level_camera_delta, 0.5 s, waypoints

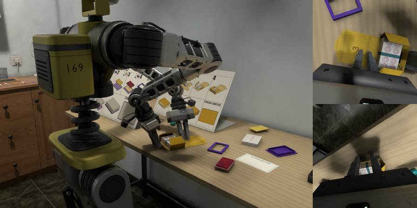R -3 440 991, 32 94 14, -40 0 92, 30. L 117 444 1058, 17 91 -39, -92 0 -40, 14. Base. Camera 461, 0 27 96, 100 1 0

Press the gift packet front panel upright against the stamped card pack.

R500500500 L497486498502482515491 B500500500
